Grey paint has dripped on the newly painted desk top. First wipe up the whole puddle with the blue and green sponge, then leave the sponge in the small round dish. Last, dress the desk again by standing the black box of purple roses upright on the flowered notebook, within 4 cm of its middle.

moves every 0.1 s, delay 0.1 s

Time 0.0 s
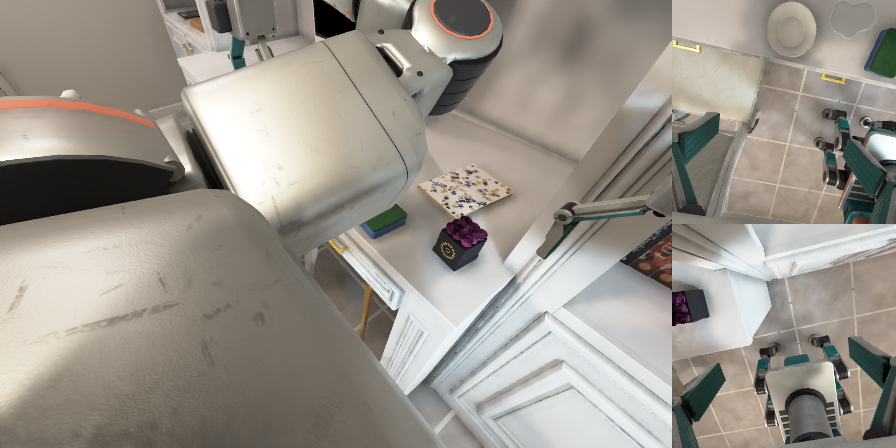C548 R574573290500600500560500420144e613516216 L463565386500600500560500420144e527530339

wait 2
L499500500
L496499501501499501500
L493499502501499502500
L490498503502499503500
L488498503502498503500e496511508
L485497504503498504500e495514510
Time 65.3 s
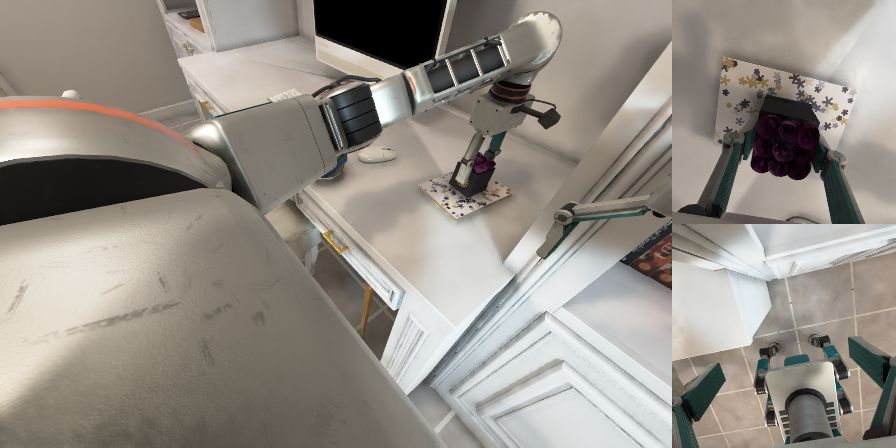C548 R574573290500600500560500420144e614516216 L580608391500600500413500450059e503560362

hold
hold
hold
hold
L500501500
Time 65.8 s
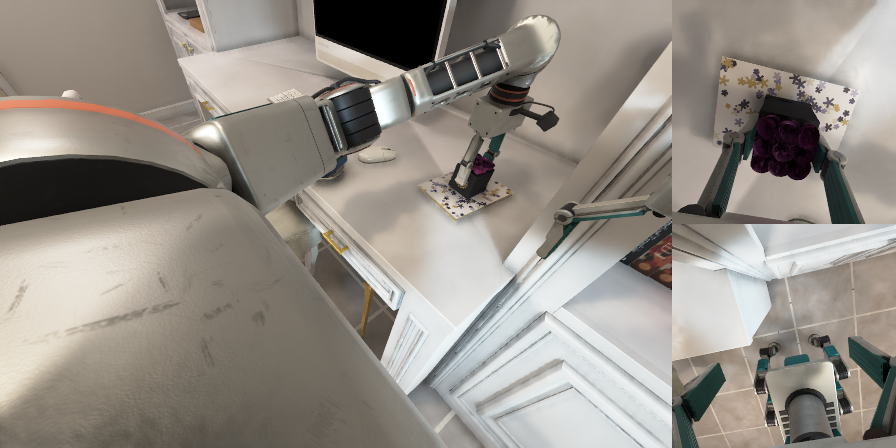C548 R574573290500600500560500420144e614516216 L580609391500600500413500450059e503561362

L500503500
L499503500
L499503500
hold
L500501500
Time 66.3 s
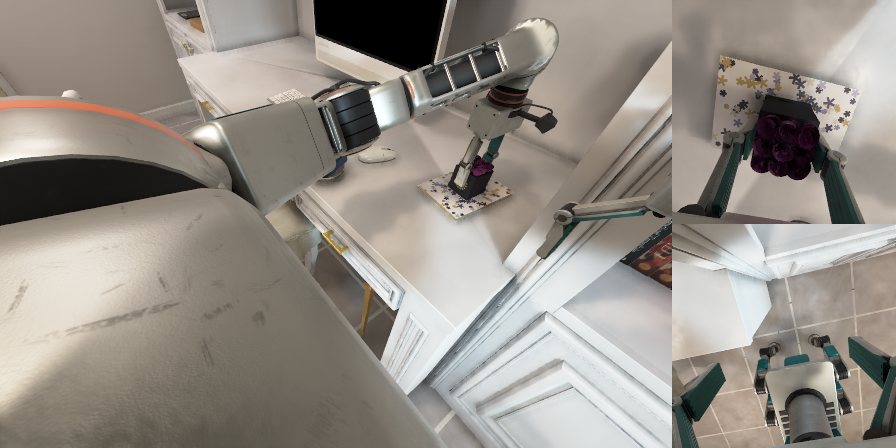C548 R574573290500600500560500420144e614516216 L580610391500600500413500450059e502561362

L501502500
L500500500
hold
hold
hold
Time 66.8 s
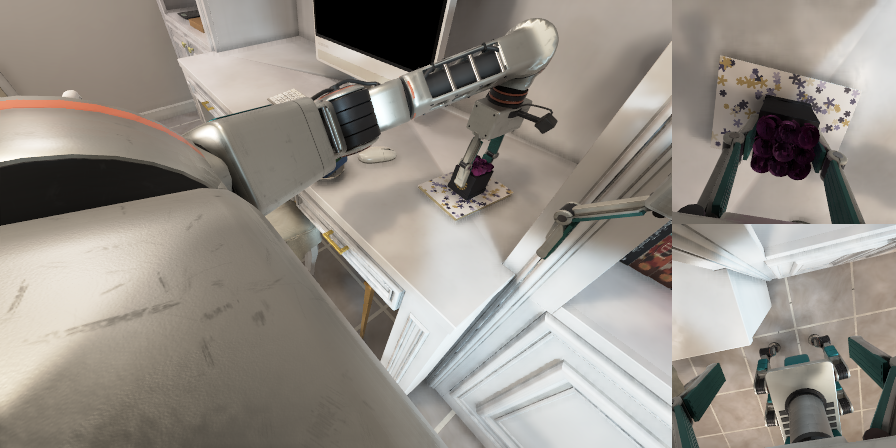C548 R574574290500600500560500420144e614516216 L580610391500600500413500450059e503562362

hold
hold
L500500500500500500514
L500500500500500500511
hold
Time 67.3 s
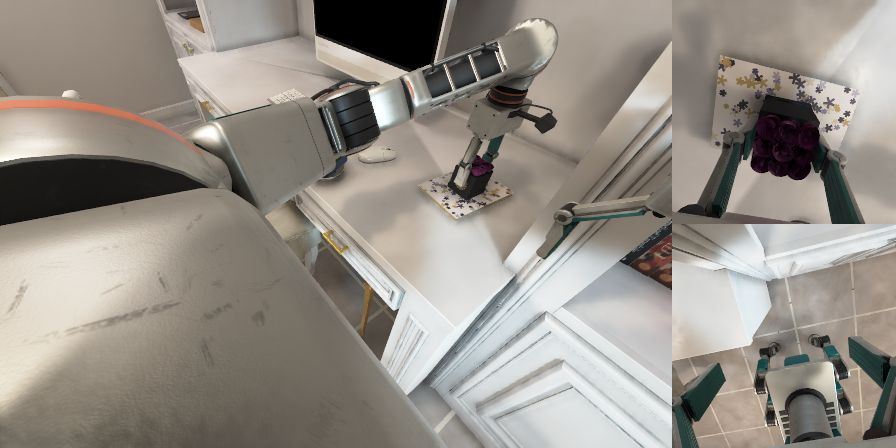C548 R574573290500600500560500420144e614516216 L580610391500600500413500450059e502562362

hold
L501500500500500500517
hold
hold
hold
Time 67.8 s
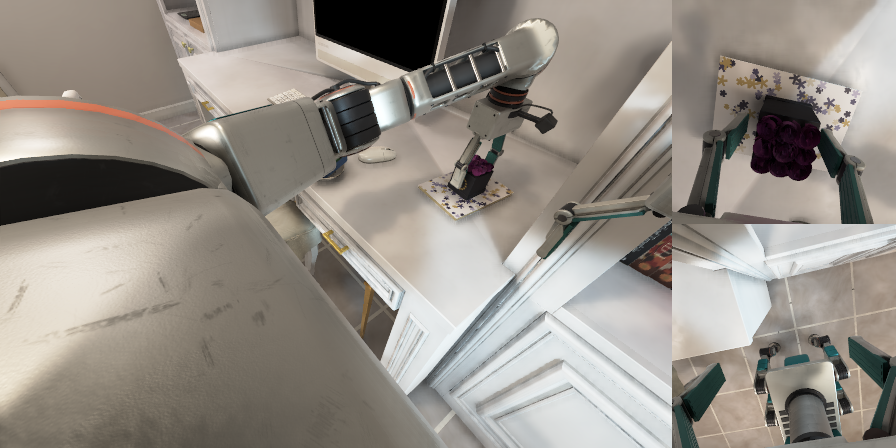C548 R574573290500600500560500420144e614516216 L580610391500600500413500450088e503562362

L500500500500500500503
L499498500
L499496500
L499491500
L500487500500500500503
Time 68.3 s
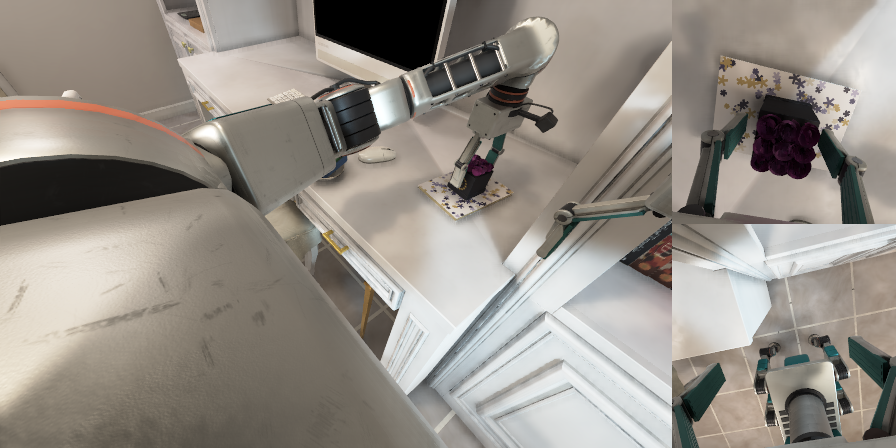C548 R574573290500600500560500420144e614516216 L580609391500600500413500450091e502561362

L500481500
L500477499
L500471499
L500466500500500500504
L499463500
